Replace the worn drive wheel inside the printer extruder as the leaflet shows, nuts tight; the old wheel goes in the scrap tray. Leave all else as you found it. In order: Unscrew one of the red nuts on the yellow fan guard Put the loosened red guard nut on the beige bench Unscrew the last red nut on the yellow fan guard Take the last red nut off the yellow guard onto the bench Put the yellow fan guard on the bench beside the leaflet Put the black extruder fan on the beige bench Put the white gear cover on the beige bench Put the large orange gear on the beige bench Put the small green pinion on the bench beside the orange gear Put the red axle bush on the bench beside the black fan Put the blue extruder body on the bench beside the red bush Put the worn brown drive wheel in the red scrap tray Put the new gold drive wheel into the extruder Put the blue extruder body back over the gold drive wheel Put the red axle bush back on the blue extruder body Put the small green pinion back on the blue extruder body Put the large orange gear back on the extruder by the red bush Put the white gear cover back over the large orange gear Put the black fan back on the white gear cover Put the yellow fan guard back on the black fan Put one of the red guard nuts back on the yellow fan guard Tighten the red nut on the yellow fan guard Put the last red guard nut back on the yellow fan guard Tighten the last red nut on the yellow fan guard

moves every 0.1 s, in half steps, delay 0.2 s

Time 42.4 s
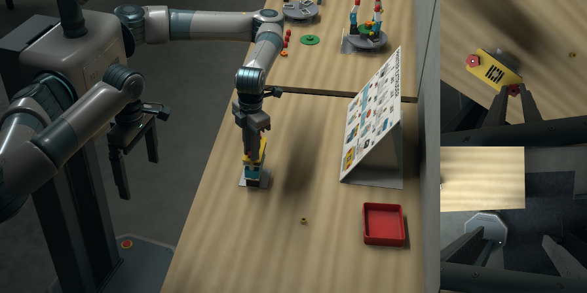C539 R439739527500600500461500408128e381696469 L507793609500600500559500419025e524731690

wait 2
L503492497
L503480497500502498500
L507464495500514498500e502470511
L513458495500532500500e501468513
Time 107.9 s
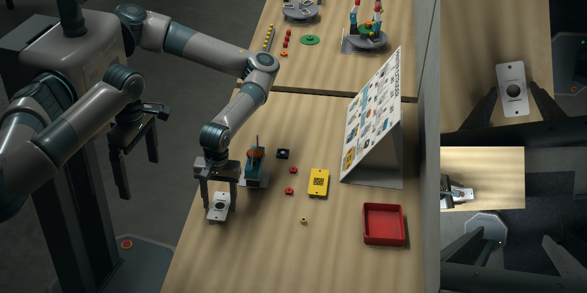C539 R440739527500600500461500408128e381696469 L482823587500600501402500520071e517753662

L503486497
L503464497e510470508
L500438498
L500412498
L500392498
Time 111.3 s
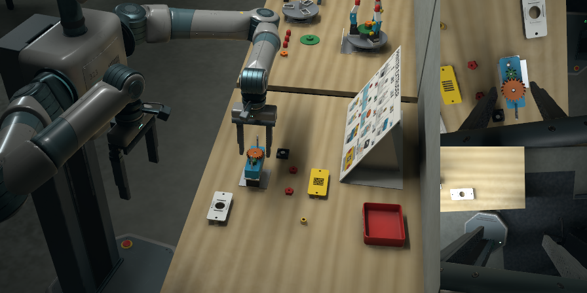C539 R440739527500600500461500408128e381696469 L510803624500600500402500520071e520737706

L500502498
L500502498500500500470
hold
hold
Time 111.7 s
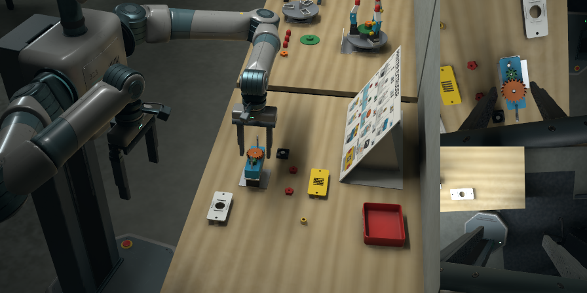C539 R440739527500600500461500408128e381696469 L511804624500600500402500521071e520738706

hold
L501498496
L501488496
L501474496
L500456498
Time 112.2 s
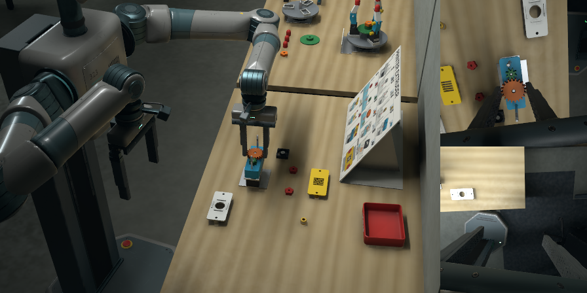C539 R440739527500600500461500408128e381696469 L510804624500600500402500520053e520738706

L500440498
L503430495
L505428487
L513444460
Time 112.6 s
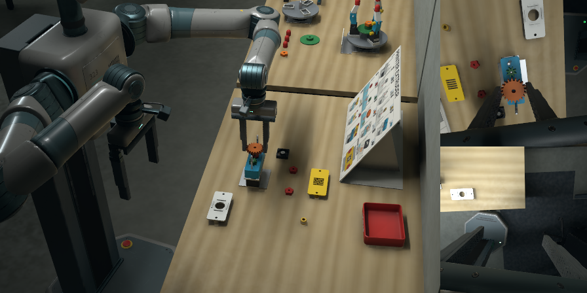C539 R440739527500600500461500408128e381696469 L510797624501600500402501521053e521734706

L521462431
L529482400e514484417
L535494383e511490402
L539508373e507492399
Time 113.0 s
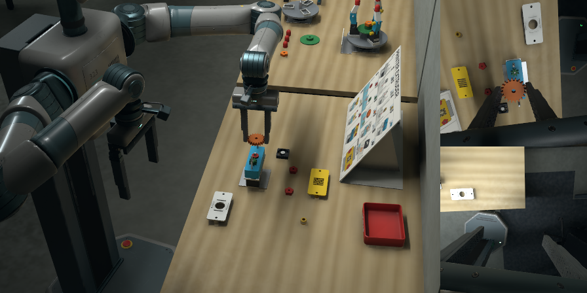C539 R439739527500600500461500408128e381696469 L512787619500600500402500521053e523729700

L539518375e501504398
L533540391e497516418
L527560412
L519582441
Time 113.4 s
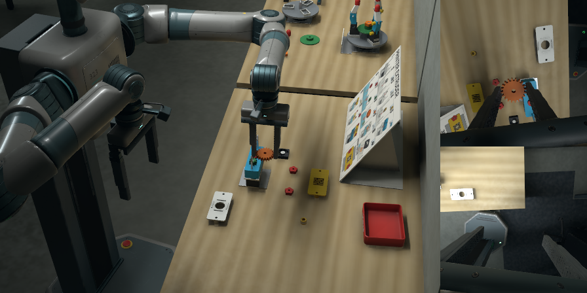C539 R440739527500600500461500408128e381696469 L518786599499600501402499521053e524727680

L514594462
L508602481
L504604491
L501602496
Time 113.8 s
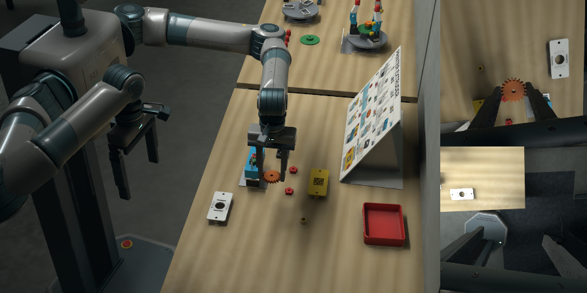C539 R440739527500600500461500408128e381696469 L521798587500600501402500520053e522733669

L500600498
L503590497
L503576497
L500558498
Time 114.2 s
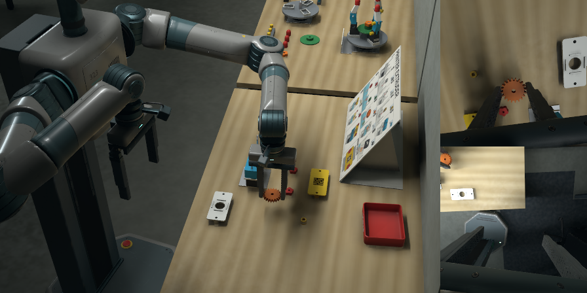C539 R440739527500600500461500408128e381696469 L522815586500600501402500521053e521743669

L500540498
L500522498
L501510496
hold
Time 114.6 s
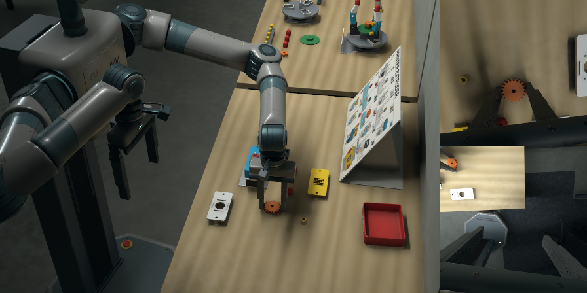C539 R440739527500600500461500408128e381696469 L522826586500600500402500520053e519750668

hold
L500504498500500500519
hold
hold
